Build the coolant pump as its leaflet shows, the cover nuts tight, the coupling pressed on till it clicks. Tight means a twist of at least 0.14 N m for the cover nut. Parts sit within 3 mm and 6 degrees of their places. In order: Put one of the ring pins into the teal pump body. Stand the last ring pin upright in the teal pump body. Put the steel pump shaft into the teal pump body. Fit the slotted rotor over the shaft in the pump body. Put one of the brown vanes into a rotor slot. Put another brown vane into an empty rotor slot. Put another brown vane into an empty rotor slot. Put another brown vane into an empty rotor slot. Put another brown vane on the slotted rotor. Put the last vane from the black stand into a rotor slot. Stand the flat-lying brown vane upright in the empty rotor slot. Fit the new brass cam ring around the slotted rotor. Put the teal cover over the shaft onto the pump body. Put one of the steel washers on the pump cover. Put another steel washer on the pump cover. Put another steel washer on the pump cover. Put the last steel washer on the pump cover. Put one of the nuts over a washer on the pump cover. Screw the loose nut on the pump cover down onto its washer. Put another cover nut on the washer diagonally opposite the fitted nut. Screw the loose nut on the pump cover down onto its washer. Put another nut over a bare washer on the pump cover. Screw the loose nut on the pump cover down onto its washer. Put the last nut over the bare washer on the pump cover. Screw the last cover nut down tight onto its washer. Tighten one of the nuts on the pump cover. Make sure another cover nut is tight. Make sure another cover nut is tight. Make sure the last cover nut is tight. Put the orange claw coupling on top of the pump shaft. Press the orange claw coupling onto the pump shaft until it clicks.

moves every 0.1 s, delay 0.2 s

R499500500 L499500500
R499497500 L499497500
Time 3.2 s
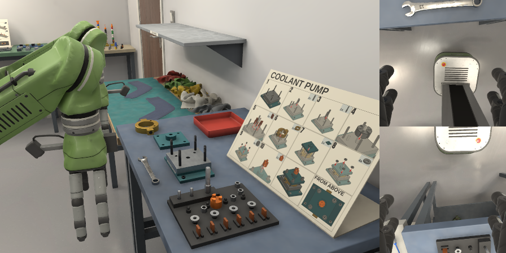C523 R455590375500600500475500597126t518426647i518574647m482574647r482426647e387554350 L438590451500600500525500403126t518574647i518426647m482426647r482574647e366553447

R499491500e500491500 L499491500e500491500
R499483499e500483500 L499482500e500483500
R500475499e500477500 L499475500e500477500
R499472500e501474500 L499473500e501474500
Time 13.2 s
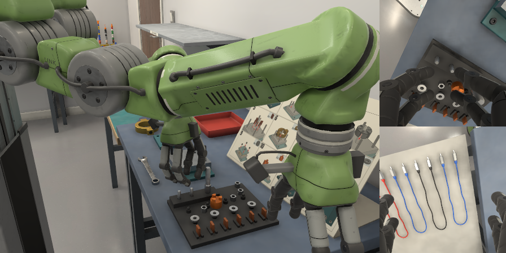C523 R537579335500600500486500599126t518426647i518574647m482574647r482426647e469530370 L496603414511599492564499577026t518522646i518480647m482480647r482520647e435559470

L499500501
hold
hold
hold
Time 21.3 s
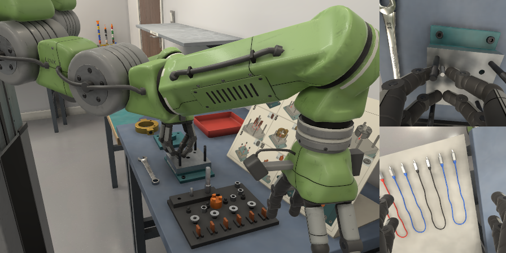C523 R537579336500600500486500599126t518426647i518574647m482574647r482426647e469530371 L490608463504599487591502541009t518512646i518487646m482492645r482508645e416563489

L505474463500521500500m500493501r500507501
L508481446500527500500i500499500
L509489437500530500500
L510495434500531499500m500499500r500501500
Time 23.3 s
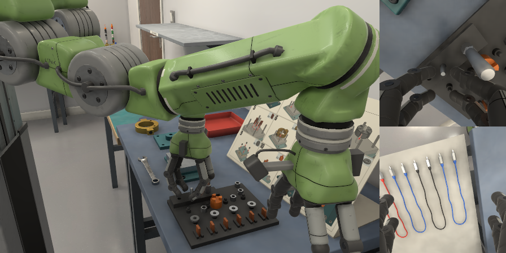C523 R537579336500600500486500599126t518426647i518574647m482574647r482426647e469530371 L498610415494599488591500459016t518516646i518484647m482483646r482517646e440557470

Lt500496500i500505500m500504500r500496500
Lt500495500i500505500m500504500r500496500
Lt500501500i500501500m500504500r500496500
Lm500505500r500495500
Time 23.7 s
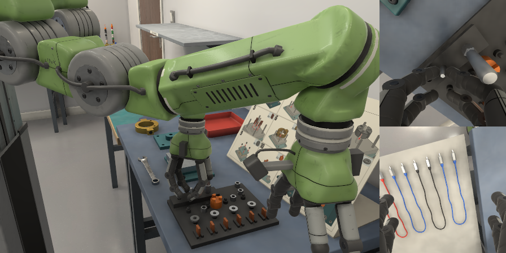C523 R537579336500600500486500599126t518426647i518574647m482574647r482426647e469530371 L498610415494599488591500459006t518511647i518489647m482488646r482512646e440557470

Lt500501499i500500499m500505500
L499497500m500505500r500495500
L499494500t500497499i500505498m500503498r500497498
L499491501t500490496i500515494m500512494r500488494
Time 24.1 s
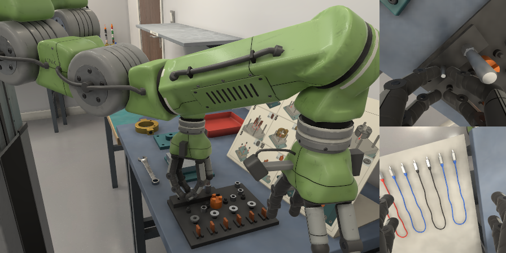C523 R537579336500600500486500599126t518426647i518574647m482574647r482426647e469530371 L498610415494599488591500459007t518512646i518489647m482493647r482508647e440557470

L498491501t500485493i500523489m500519489r500480489
L499489501t500488495i500517492m500515492r500485492
L499489500
L499493501i500517492m500515492r500485492
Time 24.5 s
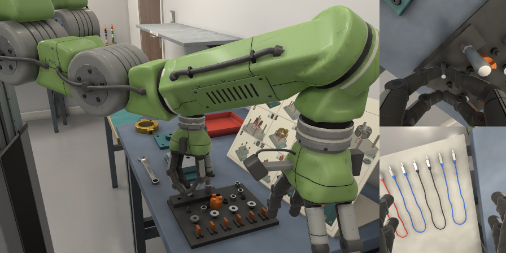C523 R537579336500600500486500599126t518426647i518574647m482574647r482426647e469530371 L498607415494599488591500459002t518510646i518492646m482495645r482505645e441556470

L499497501t500488494m500516492
Lt500487494r500484492
Li500518491m500517491
L499498502i500519491r500483491
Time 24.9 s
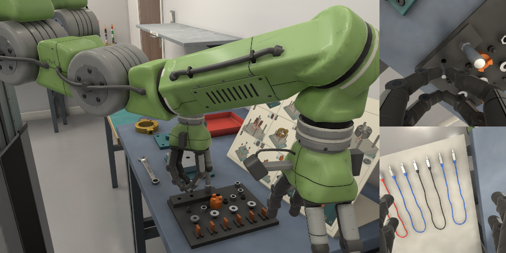C523 R537579336500600500486500599126t518426647i518574647m482574647r482426647e469530371 L498605415494599488591500459002t518510646i518492646m482495645r482505645e441556469

L499488506500496499500t500486493i500519490m500518490
L500478514500491499500i500520490r500482490
L501476530500486500500t500485493i500521489m500519489r500481489
L503481545500484501500t500484492i500523488m500521488r500479488
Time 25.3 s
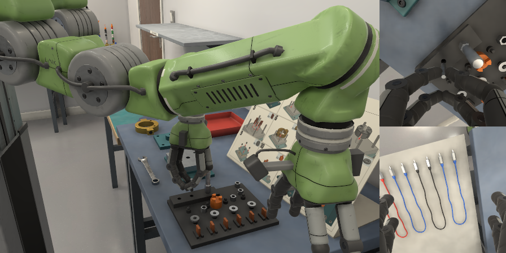C523 R537579336500600500486500599126t518426647i518574647m482574647r482426647e469530371 L498602417496599487593499462002t518510646i518492646m482495645r482505645e440556471

L504489556500481501500
L505496562500480500500
L505501564501479500500
L505503563501480500500
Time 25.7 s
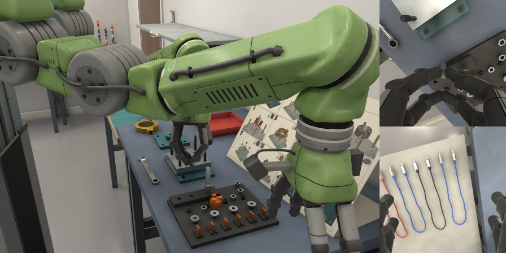C523 R537579336500600500486500599126t518426647i518574647m482574647r482426647e469530371 L500595435498599486599499486002t518509646i518492646m482495645r482505645e435557480

L504507558501481501500
L504510551501483501500
L502516536501486500500
L501519521501491500500
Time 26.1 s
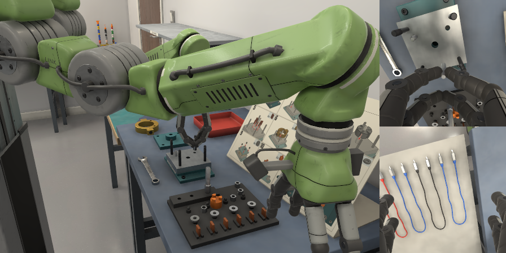C523 R537579336500600500486500599126t518426647i518574647m482574647r482426647e469530371 L502597460502599486599500513002t518509646i518492646m482495645r482505645e429559486

L500514510501495500500
hold
hold
hold
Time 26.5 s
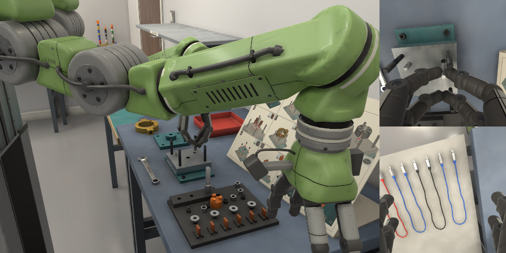C523 R537579336500600500486500599126t518426647i518574647m482574647r482426647e469530371 L503603468503599486597500525002t518509646i518492646m482495645r482505645e427561488

L499500500
L500500499499500499500
L500501499
L499502500
